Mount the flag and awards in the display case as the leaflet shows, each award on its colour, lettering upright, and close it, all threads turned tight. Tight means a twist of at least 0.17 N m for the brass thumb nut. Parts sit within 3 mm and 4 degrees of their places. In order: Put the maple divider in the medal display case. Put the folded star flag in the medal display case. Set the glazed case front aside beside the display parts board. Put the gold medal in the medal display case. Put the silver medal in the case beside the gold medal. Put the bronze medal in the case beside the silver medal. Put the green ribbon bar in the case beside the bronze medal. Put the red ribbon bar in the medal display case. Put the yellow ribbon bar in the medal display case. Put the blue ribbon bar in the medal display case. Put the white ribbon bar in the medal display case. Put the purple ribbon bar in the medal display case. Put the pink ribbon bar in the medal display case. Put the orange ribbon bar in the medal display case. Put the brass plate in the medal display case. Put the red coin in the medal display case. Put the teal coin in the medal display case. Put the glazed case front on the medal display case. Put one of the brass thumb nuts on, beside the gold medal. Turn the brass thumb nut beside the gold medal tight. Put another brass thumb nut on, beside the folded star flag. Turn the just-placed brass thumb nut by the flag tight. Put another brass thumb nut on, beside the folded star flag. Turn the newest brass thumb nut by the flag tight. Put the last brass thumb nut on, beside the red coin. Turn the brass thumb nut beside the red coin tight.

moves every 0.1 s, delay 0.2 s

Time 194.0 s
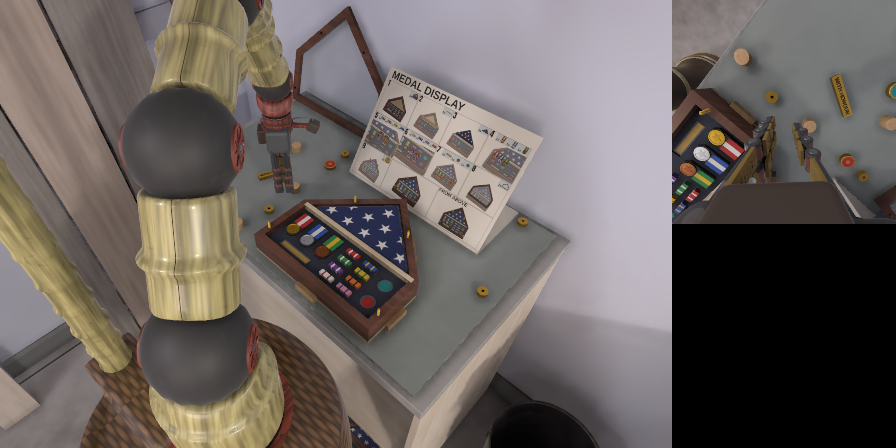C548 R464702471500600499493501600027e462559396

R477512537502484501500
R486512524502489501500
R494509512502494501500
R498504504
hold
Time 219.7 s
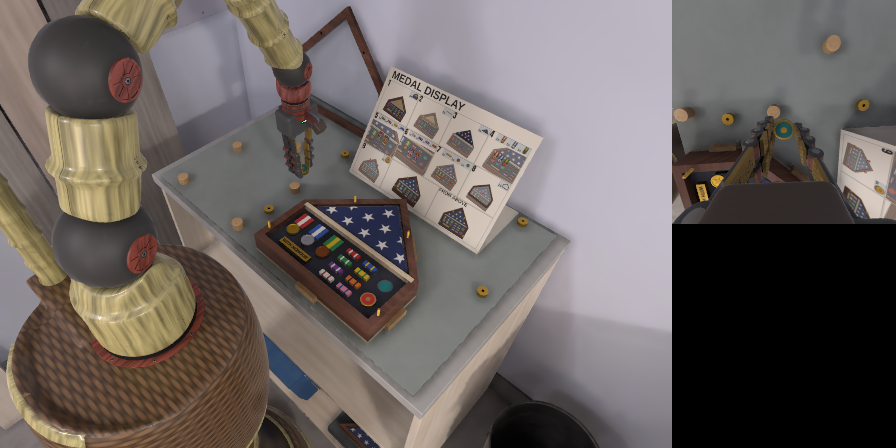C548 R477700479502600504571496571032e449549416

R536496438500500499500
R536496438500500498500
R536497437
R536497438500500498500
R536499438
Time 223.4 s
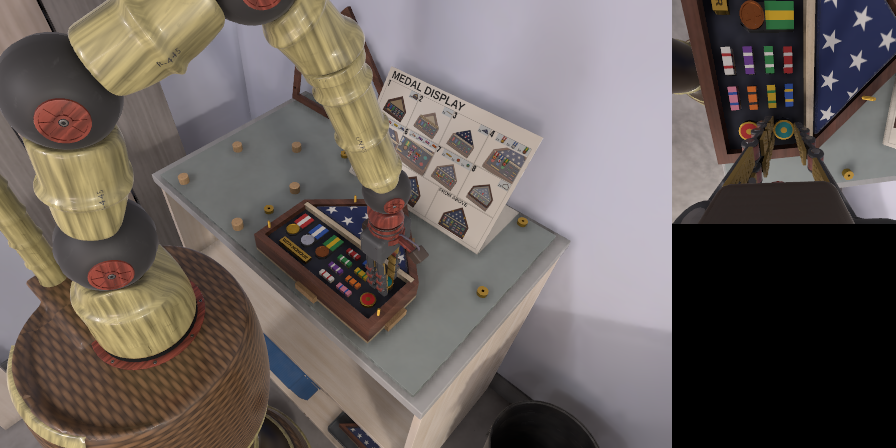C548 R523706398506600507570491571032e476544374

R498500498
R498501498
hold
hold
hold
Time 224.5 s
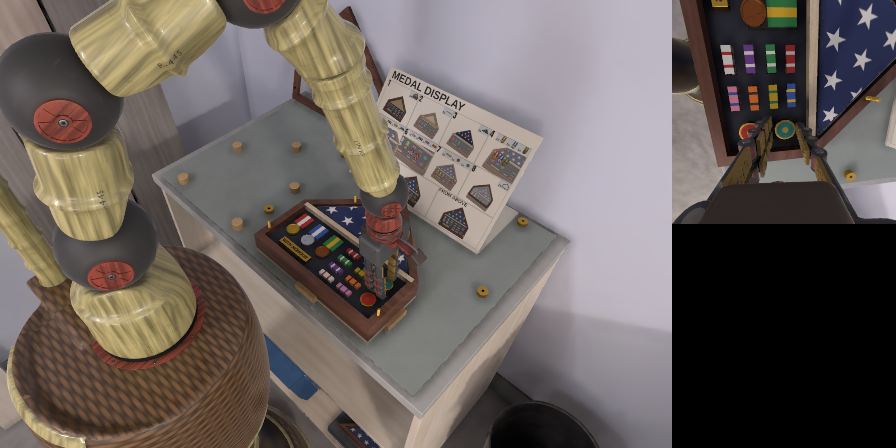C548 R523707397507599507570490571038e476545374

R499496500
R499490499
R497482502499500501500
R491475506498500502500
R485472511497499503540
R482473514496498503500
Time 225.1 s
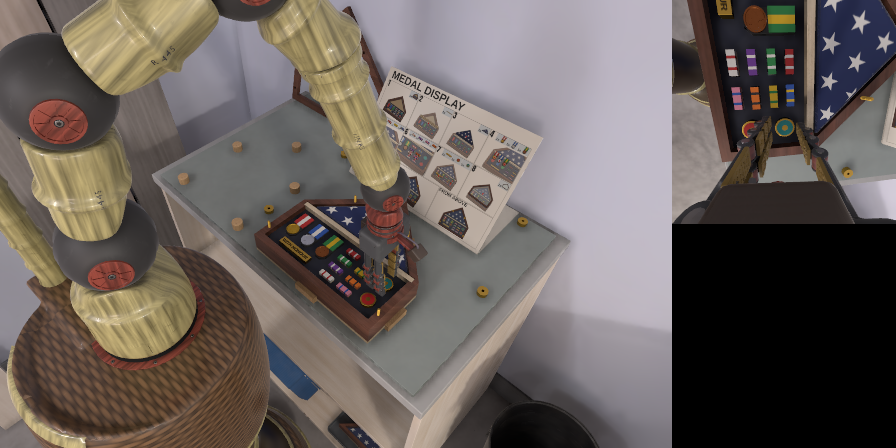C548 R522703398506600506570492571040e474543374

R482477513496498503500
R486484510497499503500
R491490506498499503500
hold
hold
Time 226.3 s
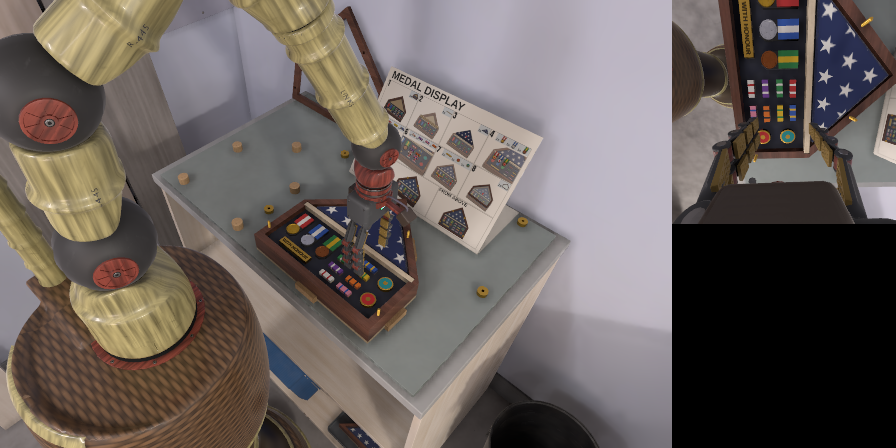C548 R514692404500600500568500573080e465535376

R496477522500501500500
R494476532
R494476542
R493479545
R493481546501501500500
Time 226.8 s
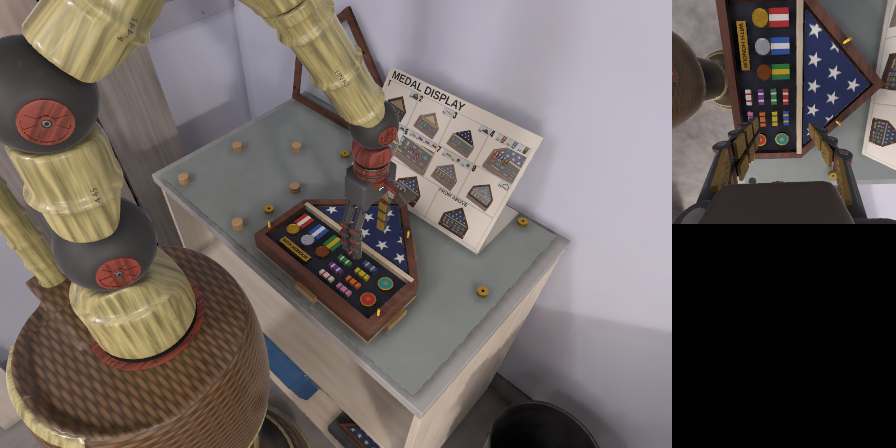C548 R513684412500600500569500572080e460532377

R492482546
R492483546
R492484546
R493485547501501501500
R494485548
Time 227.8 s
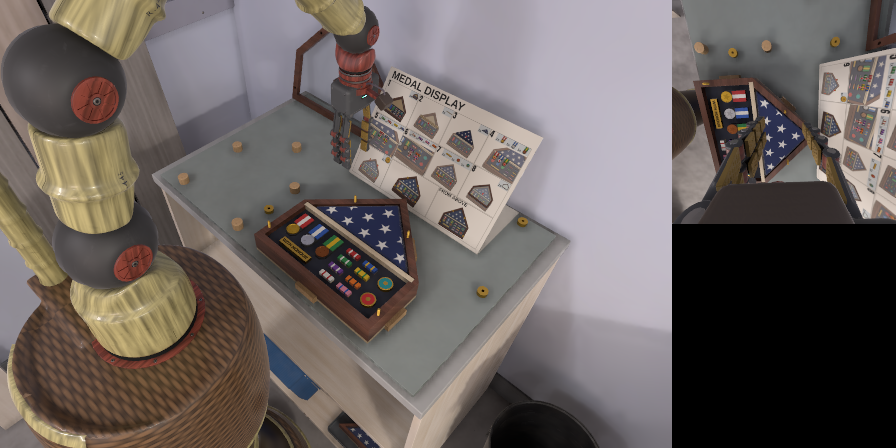C548 R507668460501600500571499570060e455534395

R494486548510500492500
R493487548511501491500
R494486548512501490500
R494487548513501489500
R494487548514500489500
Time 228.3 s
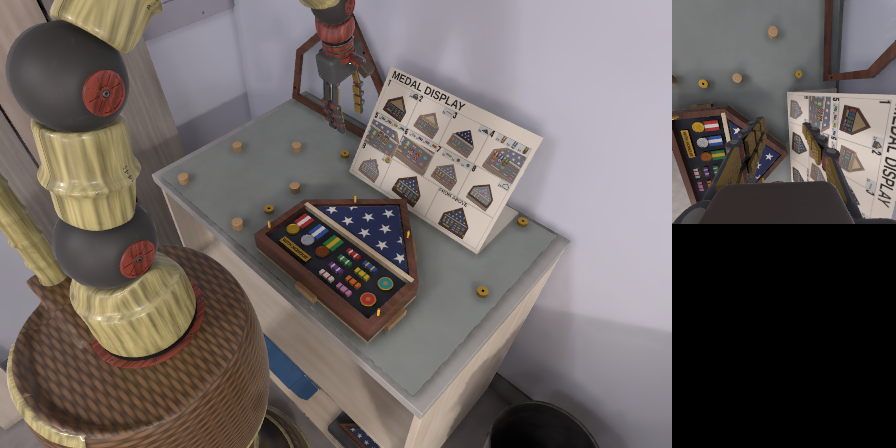C548 R504662485514598514570481568060e450535402

R493487548514500489500
R493487548515500488500
R493487548515500487500
R493488547516500487500
R493487548517500487500
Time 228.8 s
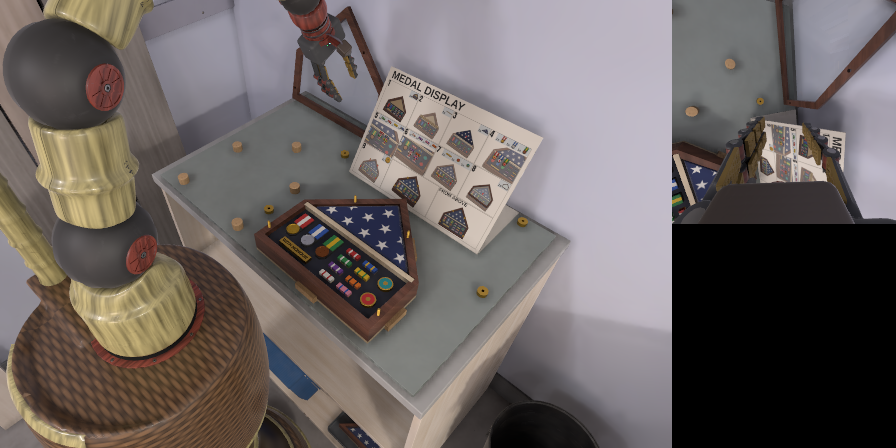C548 R502657508530590532566456561060e444537407

R493488547517500486500
R493487547518500485500
R493488547519500484500
R494489547520500483500
R494489547521500482500
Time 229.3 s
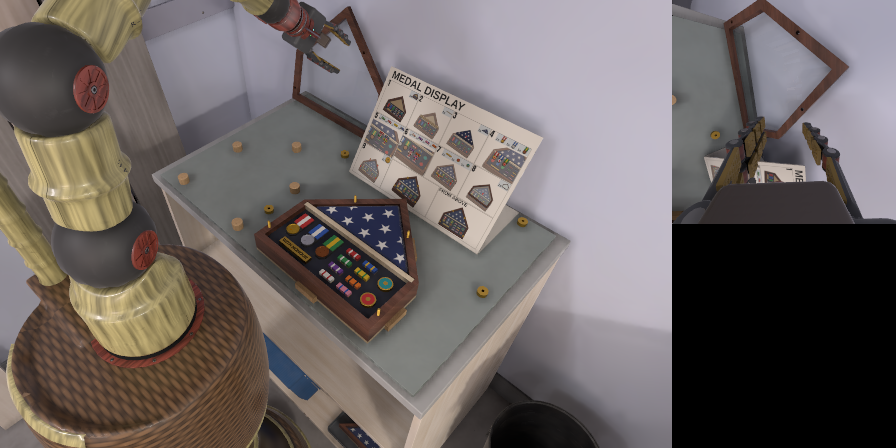C548 R499651536552566554550425543060e437552411

R495489542522500481500
R496490536521500482500
R497491525518500485500e497549519
R498492515513499489500e499529519
R499495505507499494500
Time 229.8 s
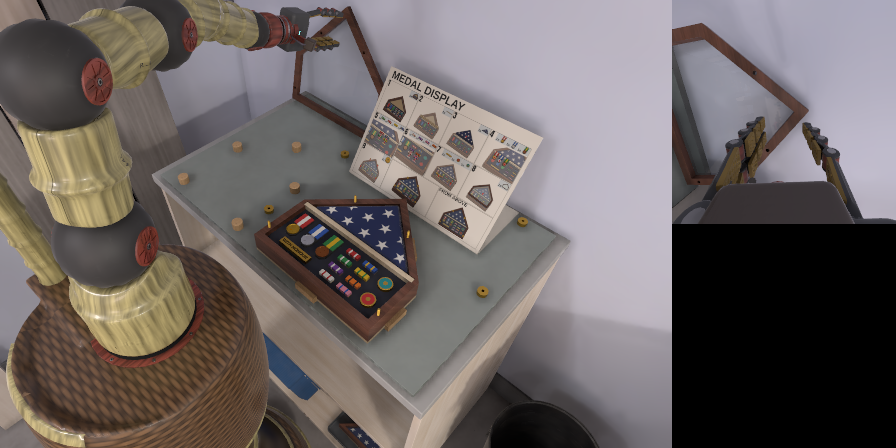C548 R496646558566530569526405517060e432584417

hold
R501497497501500499500
hold
hold
hold
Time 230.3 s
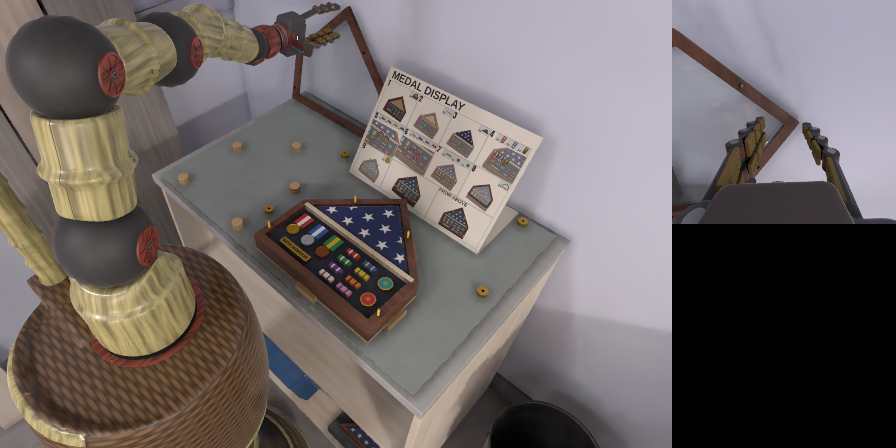C548 R495644564568511572514401502060e432591420

hold
hold
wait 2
R501498497
R501498496
R501497496
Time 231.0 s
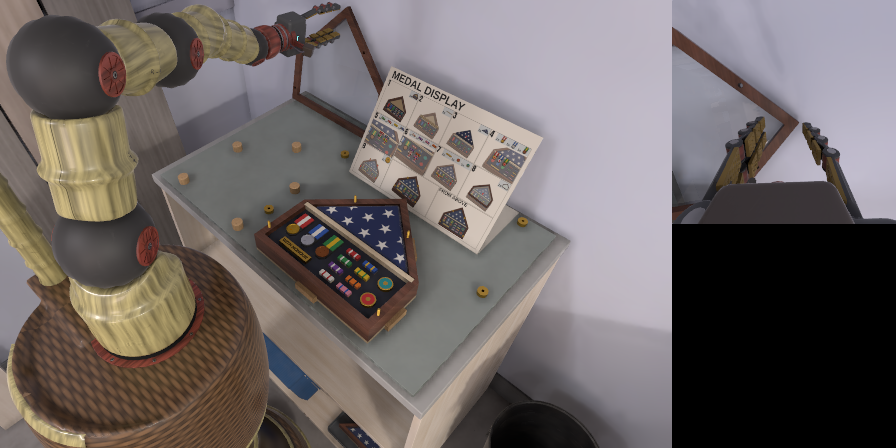C548 R495644564568511572513401502060e432591420

hold
hold
hold
hold
hold
hold
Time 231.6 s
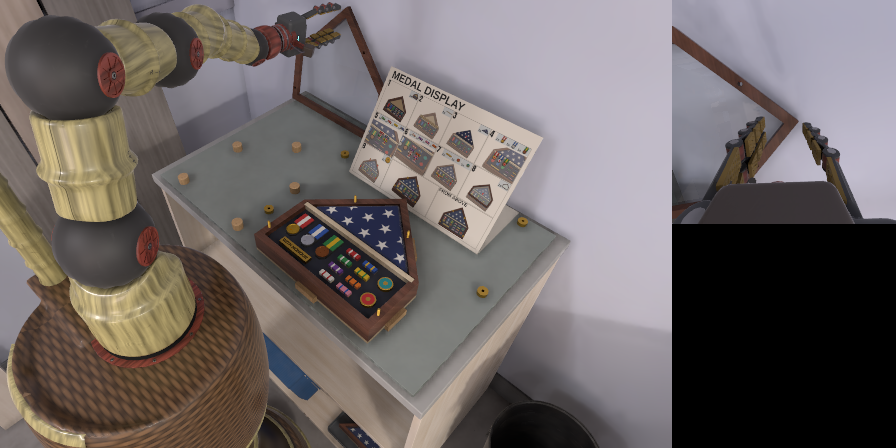C548 R496644563568511572513401502060e432591420

R504496502497501500500
R509495506493501500500
R513495510492501501500
R514498511493500501500
R511499509496500500500
R508498506498500500500
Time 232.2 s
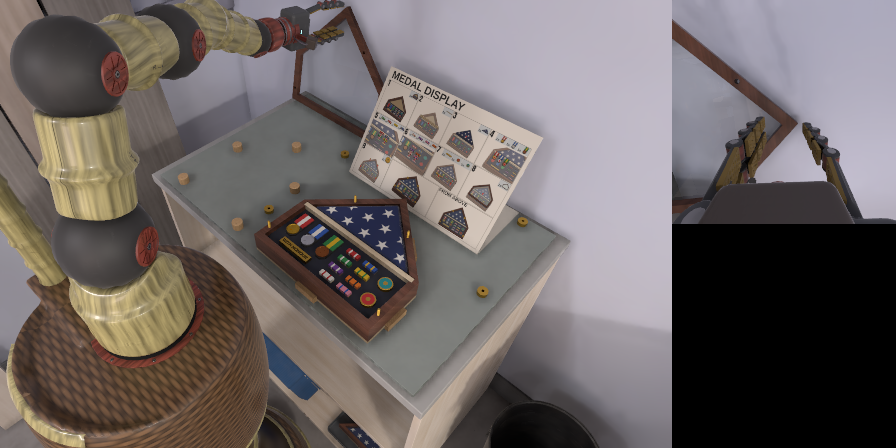C548 R499643566569516570514401509060e434588423

R505498503
R504497501
hold
R501498498
R500499498500500500470
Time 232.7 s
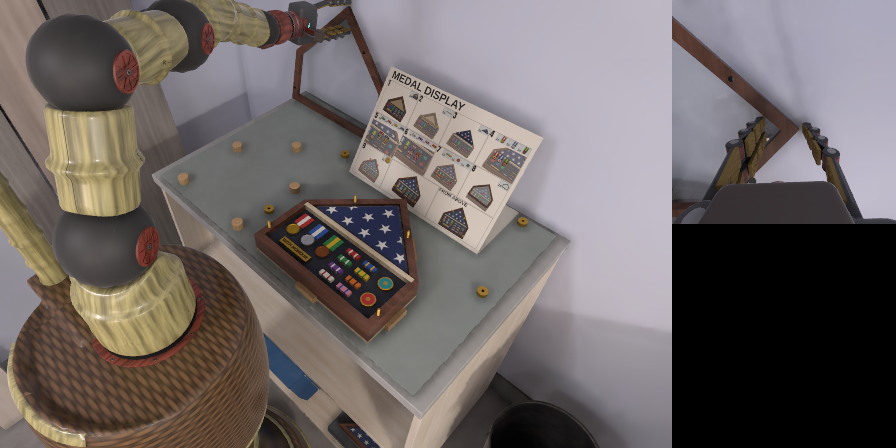C548 R503644570569520569514402514060e436588427

hold
hold
hold
hold
hold
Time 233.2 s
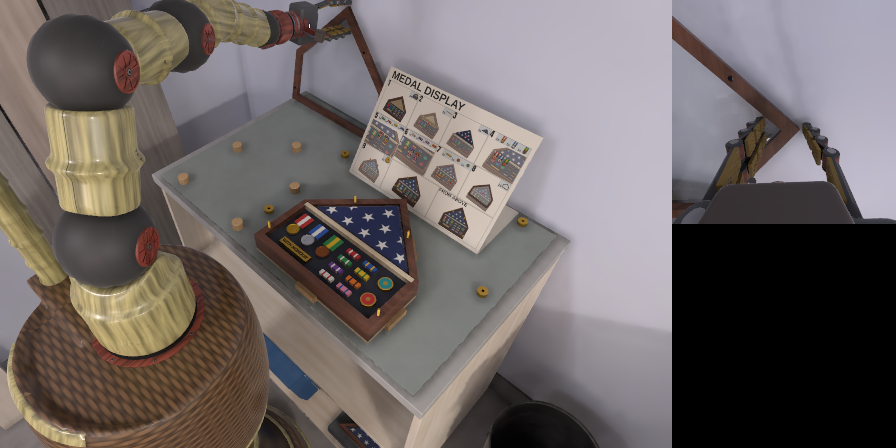C548 R503644570569520569514402514060e436589427

hold
hold
hold
hold
R500497498
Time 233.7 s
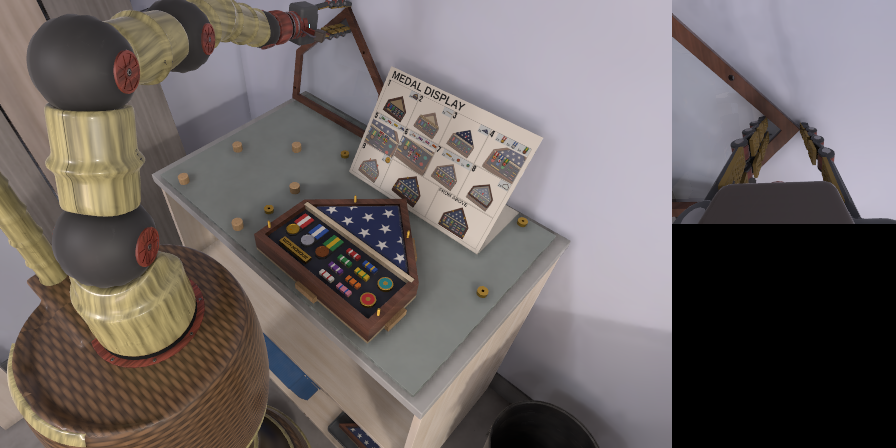C548 R503644570569520569514402514051e436588427

R497495496502500499500
R494491494503500498500
R494482494
R497471497501500500500
R500460498
R499454496500500501500
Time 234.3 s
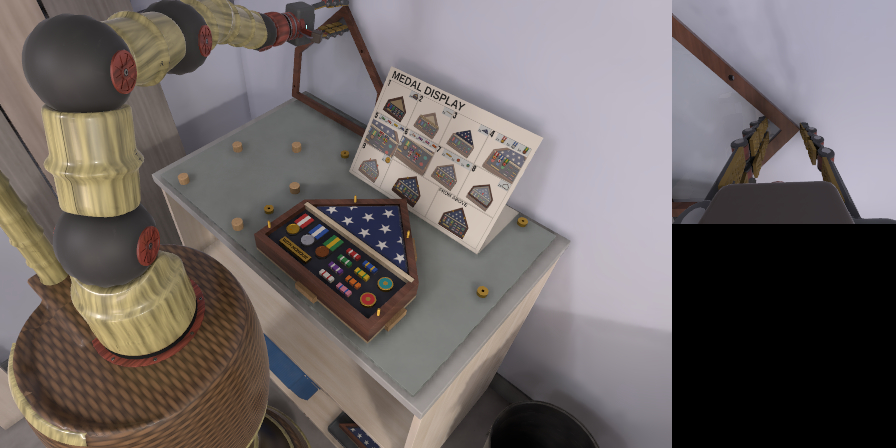C548 R501643569570517570512401512051e435588425

R492453489499500502500
R483457481498500502500
R473469472498500503500
R466484465498501503500
R465495462498501503500
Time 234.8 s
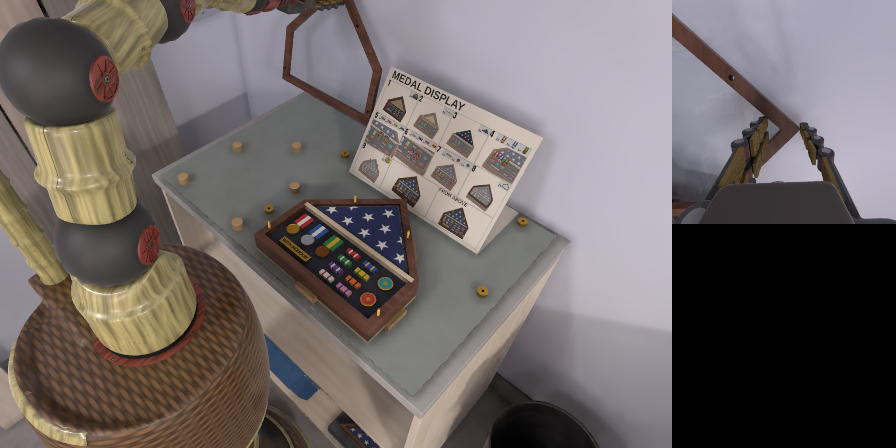C548 R497622564569522569515403516051e433572419

R468498461498500503500
R473499460498500503500
R477499458497500503500
R481499457497501502500
R485499457498501502500
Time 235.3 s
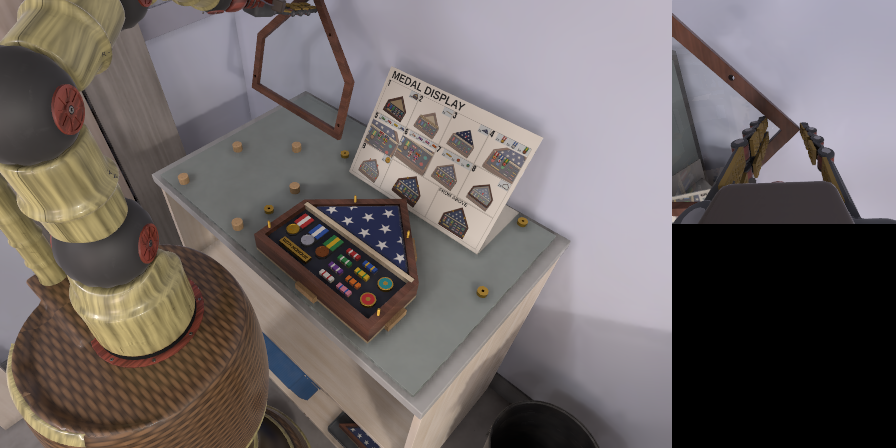C548 R480620545567529568521404521051e425560403

R488500455499501502500
R491500453499500502500
R492499450498500502500
R494499449498501502500
R494500447498501502500
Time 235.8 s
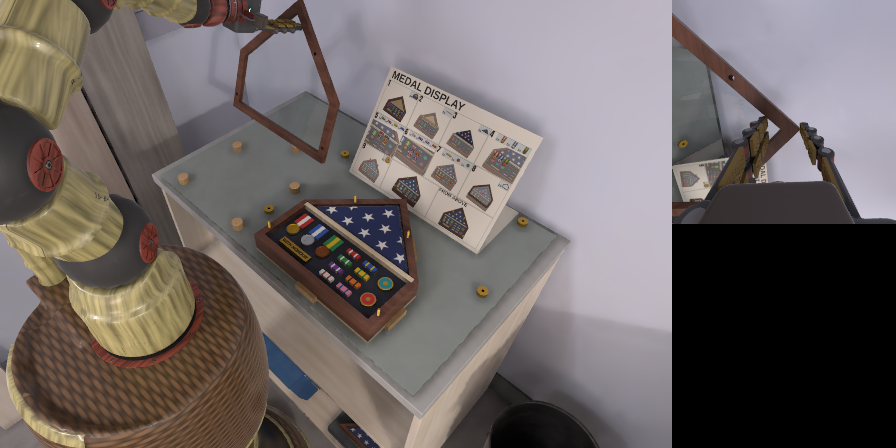C548 R473621524566534567524406524051e422553384

R494501447498501502500
R494500446
R494500445498501502500
R494501445498501502500
R494500445498501502500
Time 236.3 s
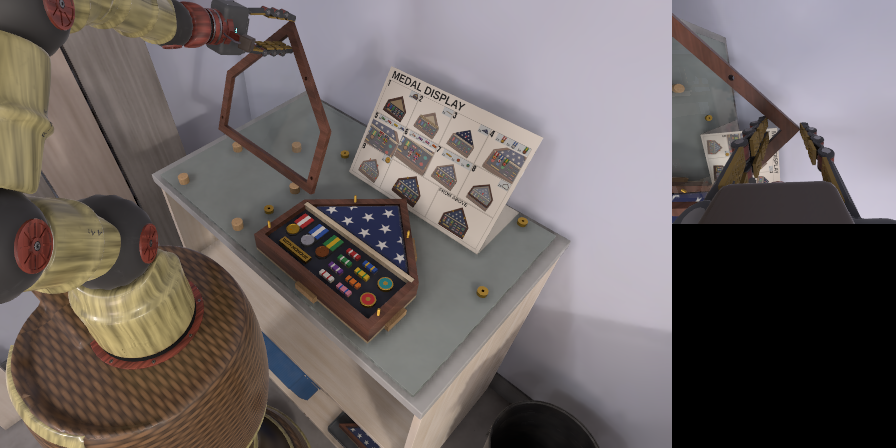C548 R470621500565537566526407527051e421548361

R495500446499501502500
R495501447498501502500
R495502451498501502500
R496505457498501502500
R499510470498500503500
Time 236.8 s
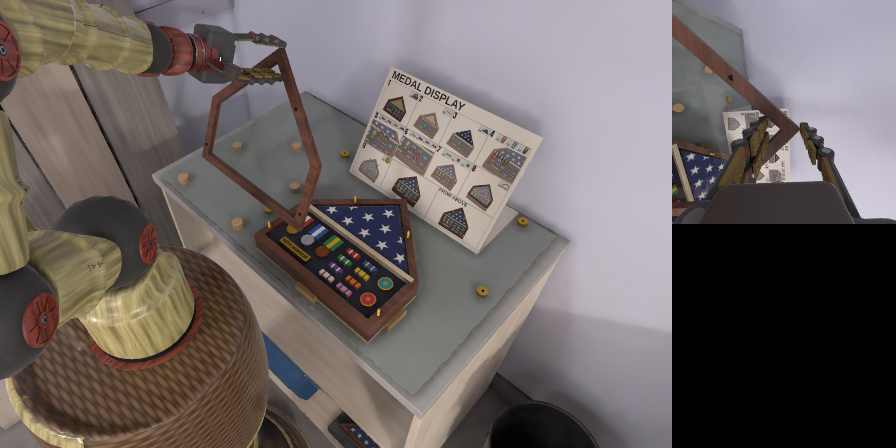C548 R466623471564542564529409530051e420546336

R502515482497500503500e498496495
R504516493e498495507
R503513499498501502500
R502507500497500502500
hold
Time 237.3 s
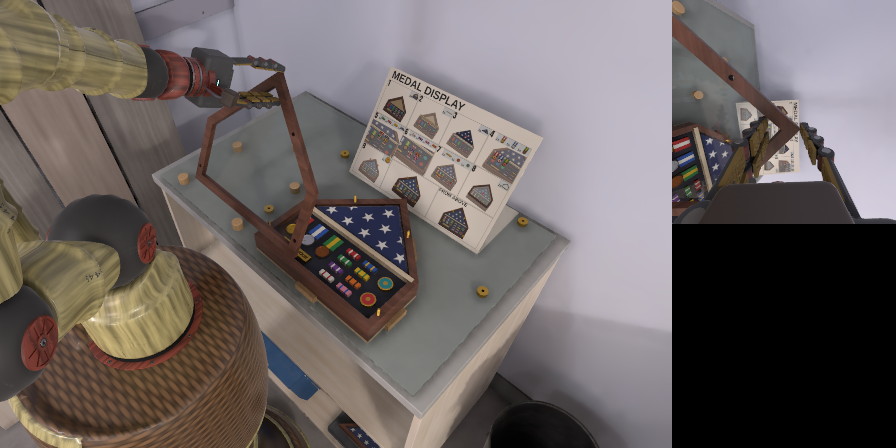C548 R466629460563545563532411531051e419546326

R500497497499500501500
hold
hold
B500497500
R500498498 B499489500
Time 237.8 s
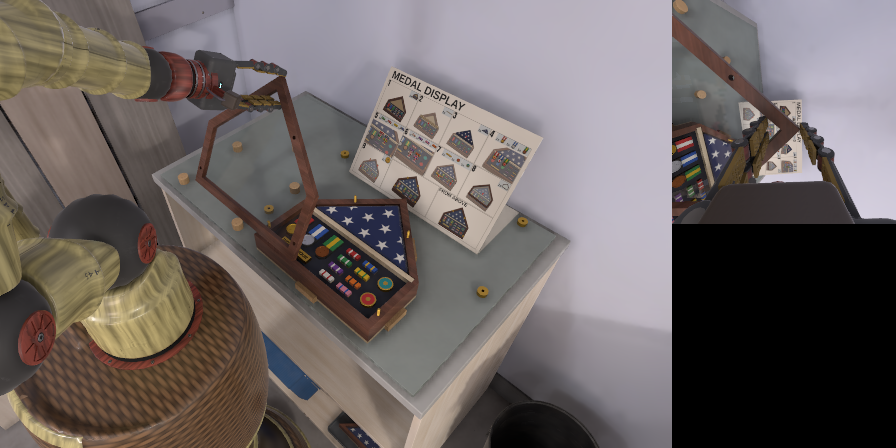C548 R467631461563546563533411533051e419545328

B498477500
B498465500
B498454500
B497446499
B496441499
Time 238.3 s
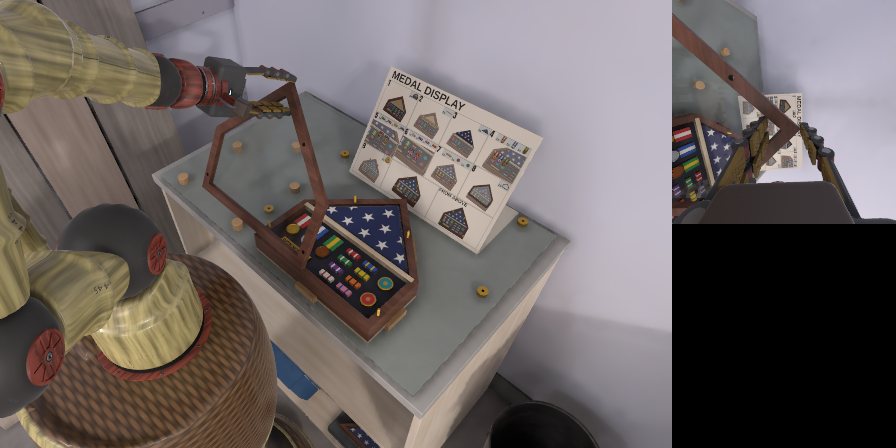C548 R472631455563547562533412533051e425545322

B496440499
R497498500499500501500 B496442500
B497446500
B497453500
B498463499
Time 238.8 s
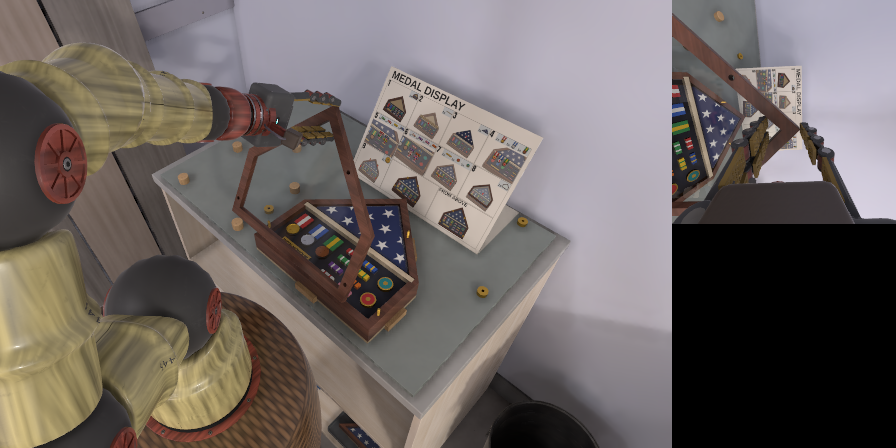C548 R494631434563547562533412533051e445545302

B498475499
B499487500
hold
hold
hold
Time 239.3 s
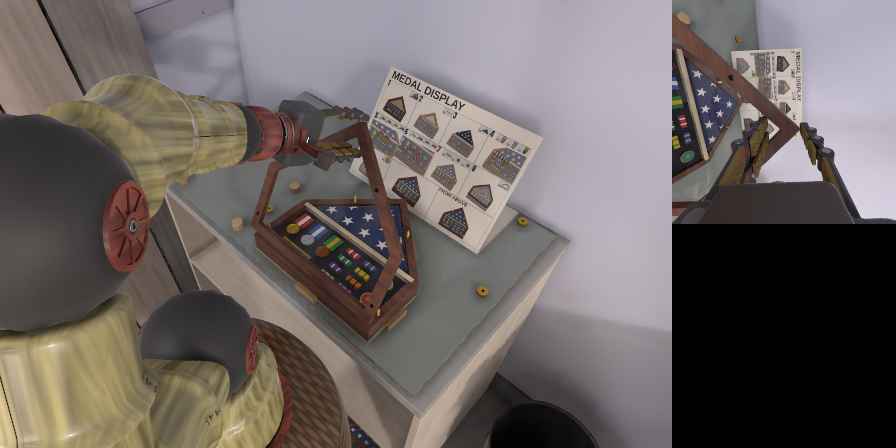C548 R506631422562547562533412533051e458545291

hold
hold
hold
hold
hold
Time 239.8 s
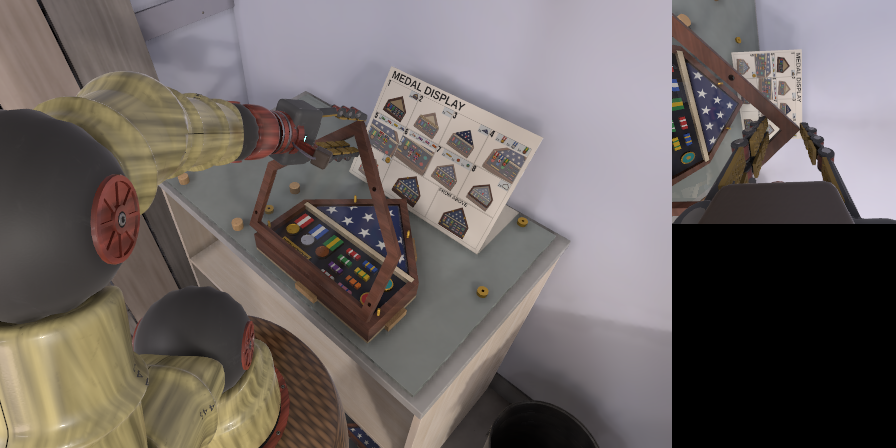C548 R505631423563547562533412533051e457545291

hold
R500497498
hold
hold
hold
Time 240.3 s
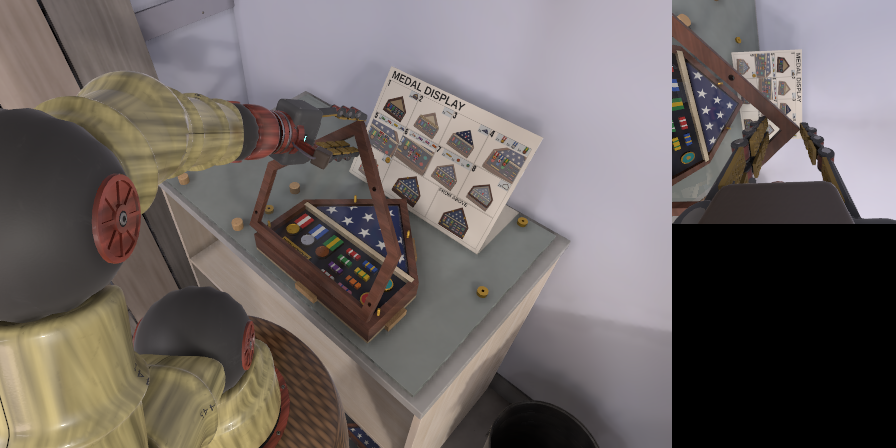C548 R505631423563547562533412533051e457545291

hold
hold
hold
R500498498
hold
hold
R500498498
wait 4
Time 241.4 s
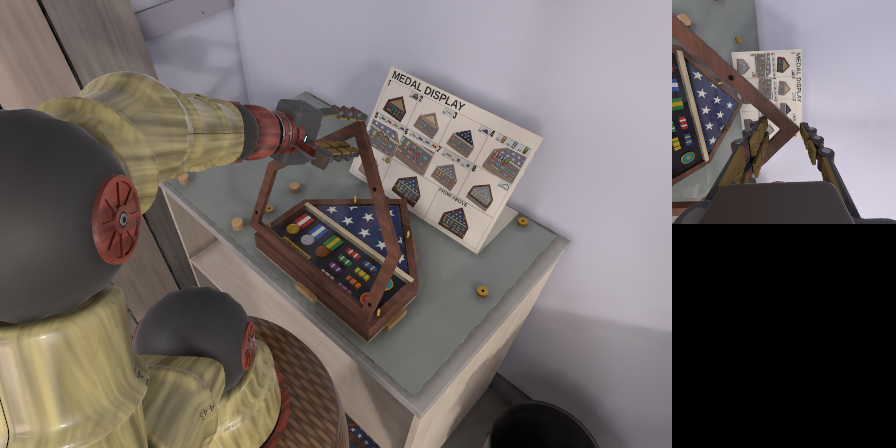C548 R505631423563547562533412533051e457545291

hold
R500503499
R501508501499500500500
R503512502498500500500
R504511503497499502500
R505510503497499503500
R506507503497500503500
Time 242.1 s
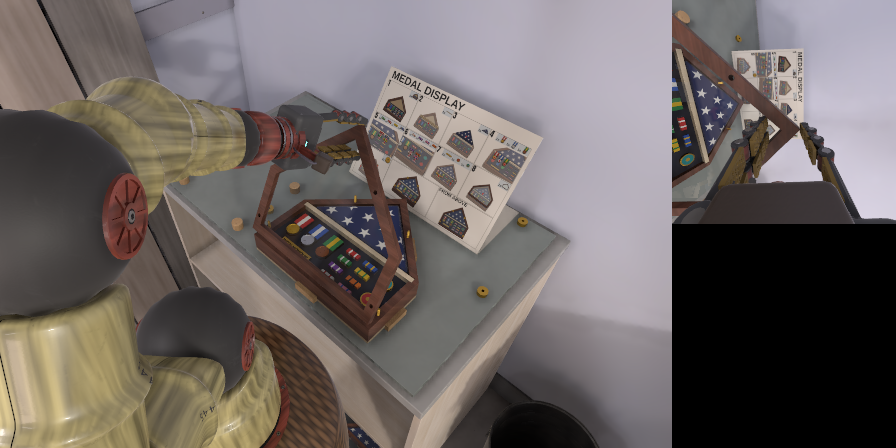C548 R506634424563546562532411533051e457547293

R507505504496500503500
R509506507495500505500
R512508511495500506500
R515510514494500506500
R516511515494500507500
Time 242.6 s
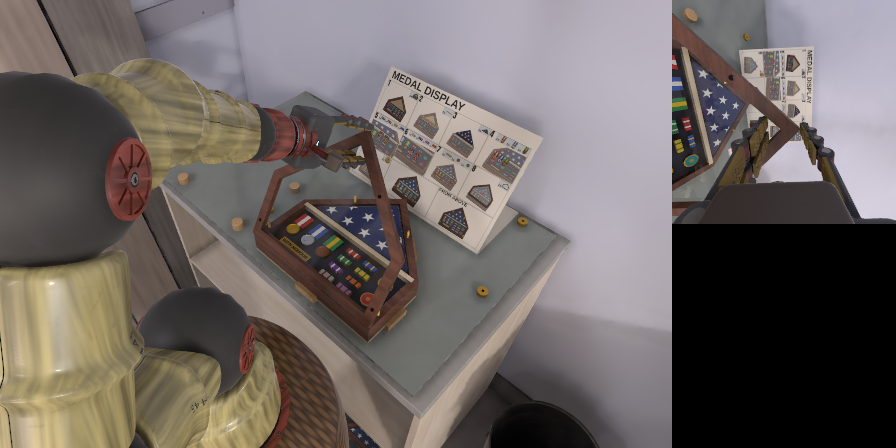C548 R509639427560553560537415538051e457544301

R516511514494500506500
R514510512494500506500
R513511511495500506500
R511510510495500505500
R511510509495500505500
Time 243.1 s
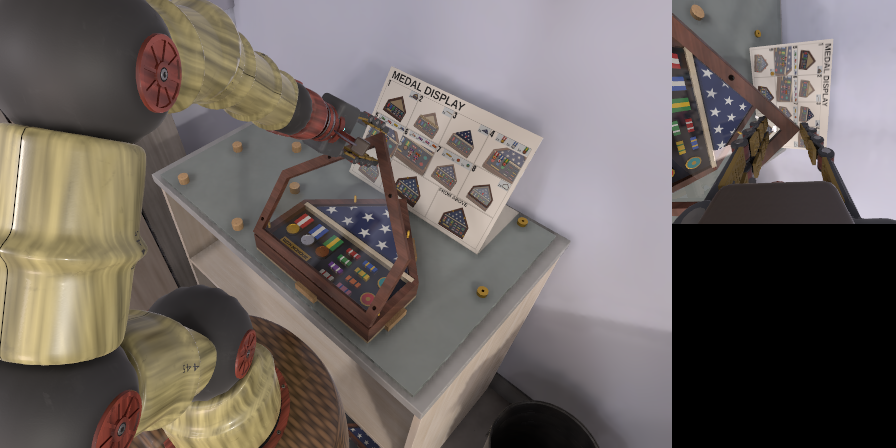C548 R517646435553567553546425548051e460537318

R511510509496500505500
R511511509496500505500
R508510508497500504500
R507507505497500503500
R504503502
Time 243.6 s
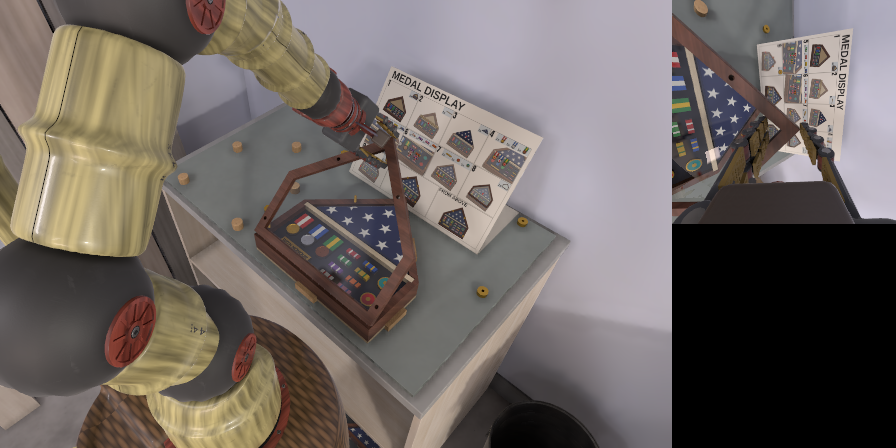C548 R523653441546576546553435554051e465533334

hold
hold
hold
hold
hold
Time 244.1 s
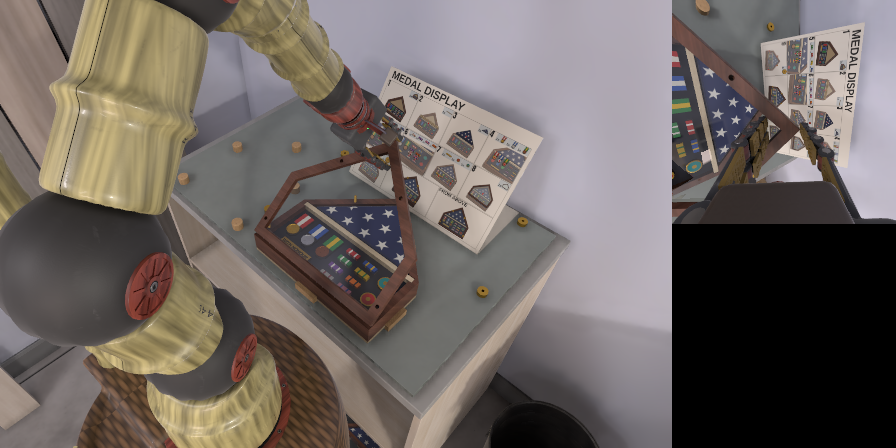C548 R525656443544579543555438556051e468531340

hold
R501497499
R501497499
hold
hold
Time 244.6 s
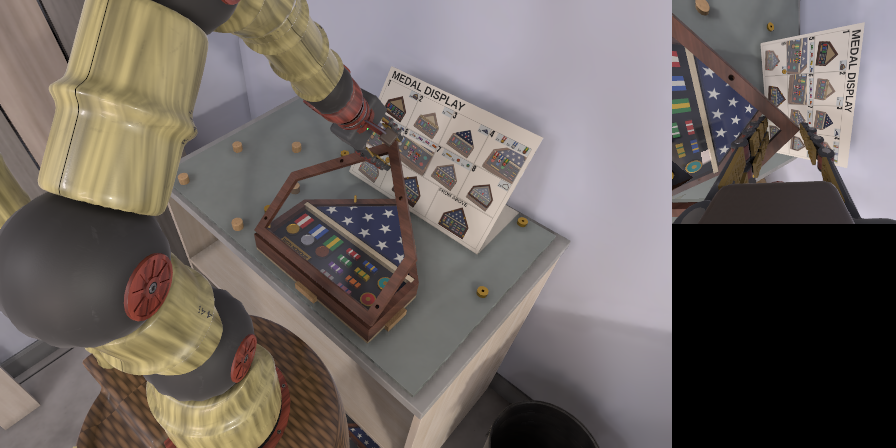C548 R525656443544579543555438556051e468531340

hold
R501497499501500500500
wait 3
R502500500500500501500
R504504503498500502500
R506508504497500503500
R506509505497500503500
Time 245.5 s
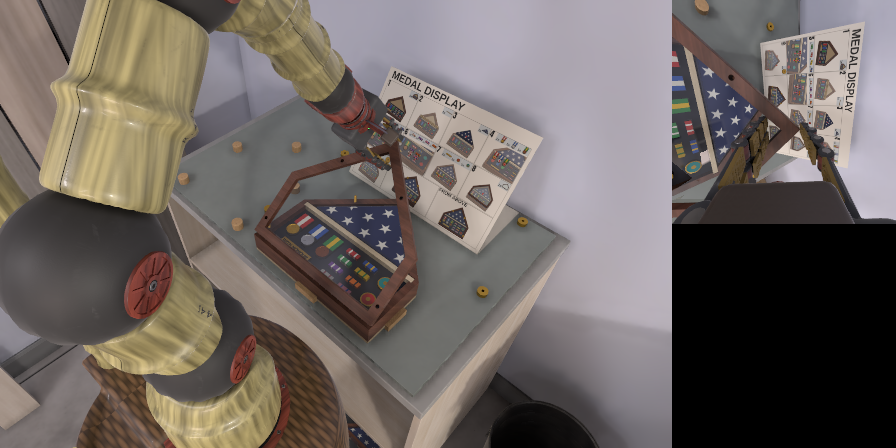C548 R525656443543579543556439557051e468531341

R506508504497500503500
R506508504498500502500
R506508504498500502500
R507510504498500503500
R508511505497500503500
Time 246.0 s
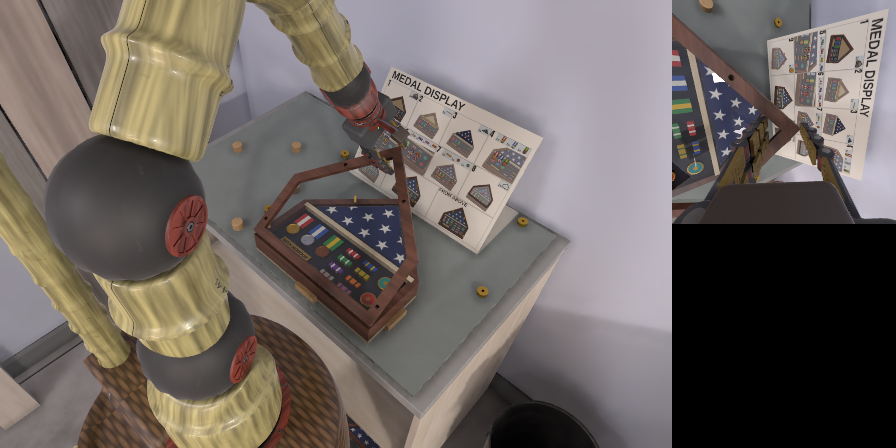C548 R528662446537585537559448561051e474529352

R508511506496500503500
R508512506496500503500
R508513507496500504500
R510515507496500504500
R510519507495500505500
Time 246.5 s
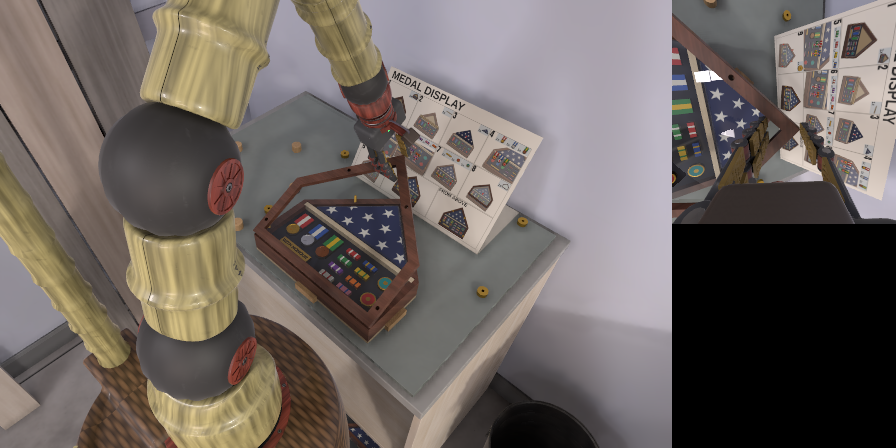C548 R531670449530591530563458565051e481529363

R511522507494500505500
R511525508493501506500
R509523506494501505500
R508519505495500504500
R506513503497500502500
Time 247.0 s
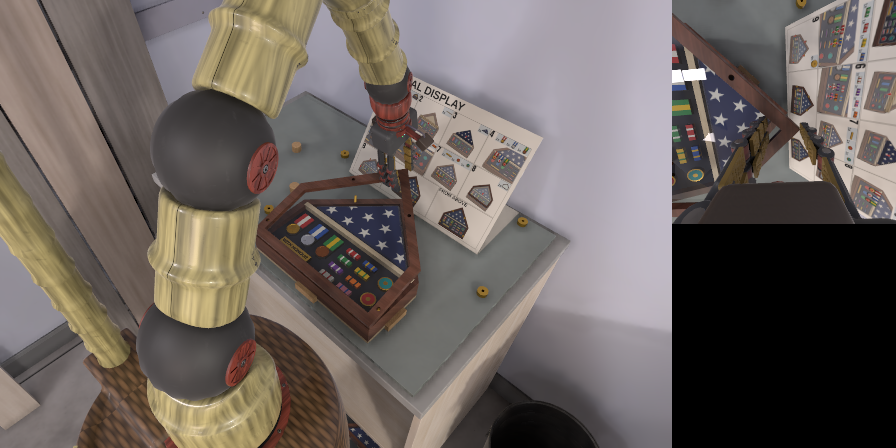C548 R534683453517597518568476569051e490537376

R505509502498500501500
R504507502499500501500
R504506502499500501500
hold
R503498500
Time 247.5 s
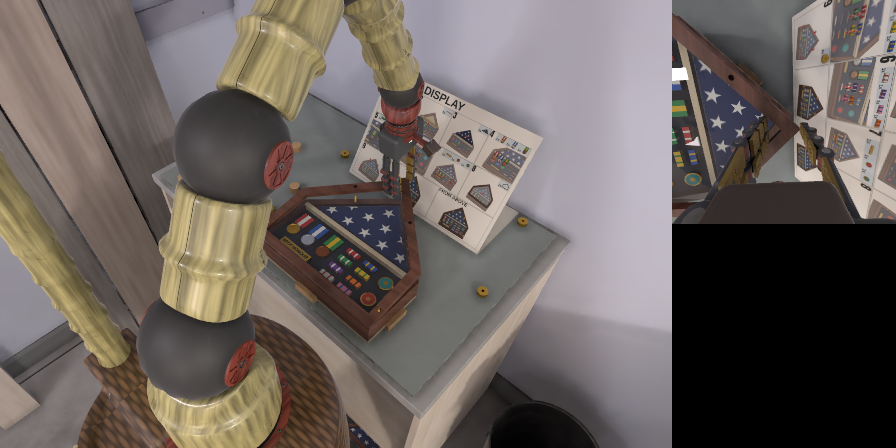C548 R536690454510599511569485571051e495545383

hold
hold
hold
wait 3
R502501501500500499500
R502505501499500500500
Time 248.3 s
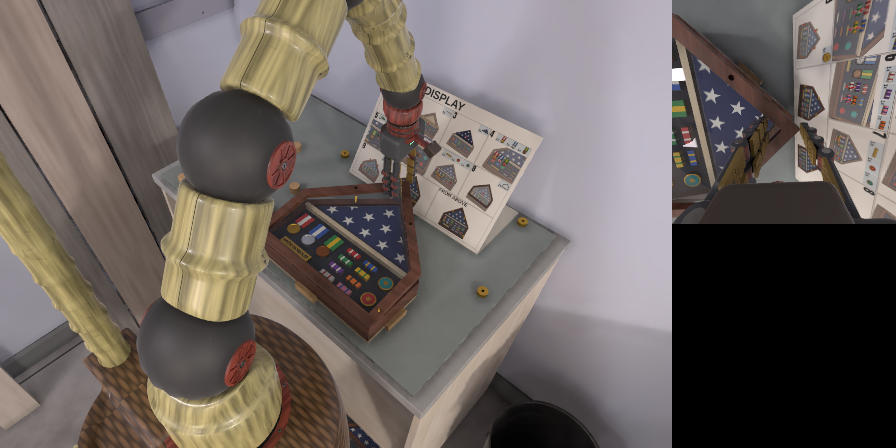C548 R536691454510599510569486571051e496546384

R502508501498500501500
R502508501498500501500
R502509501498500502500
R503510501498500502500
R503511501498500502500
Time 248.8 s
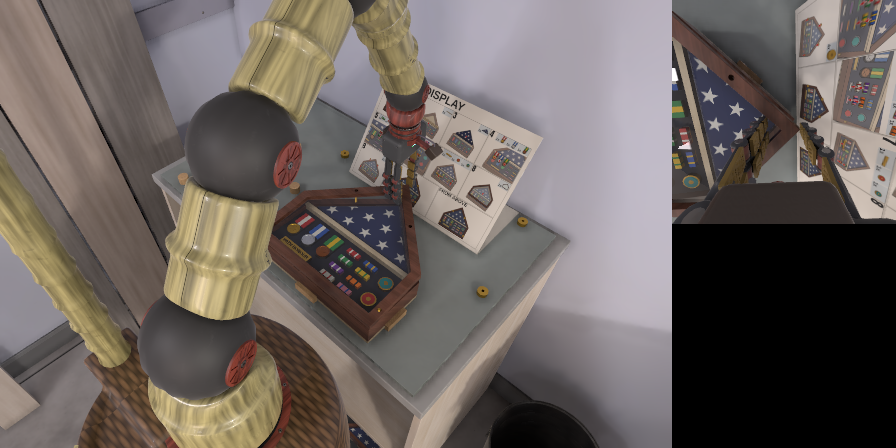C548 R537695455507600507570491571051e498550387

R502510501498500502500
R502509500498500501500
R502506500499500501500
R502503499
hold
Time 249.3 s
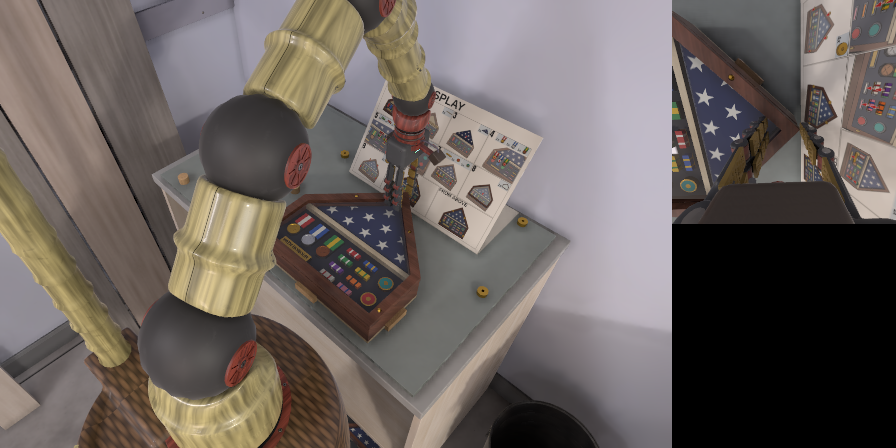C548 R537701456501600501570499571051e502556391

hold
hold
hold
hold
R500497498500500500500
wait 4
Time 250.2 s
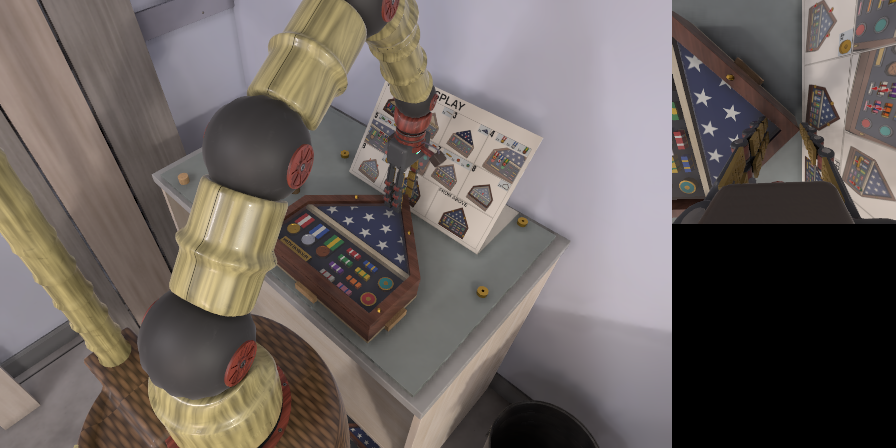C548 R537703456500600500570500571051e502558392

hold
hold
hold
R500498498500500500511
hold
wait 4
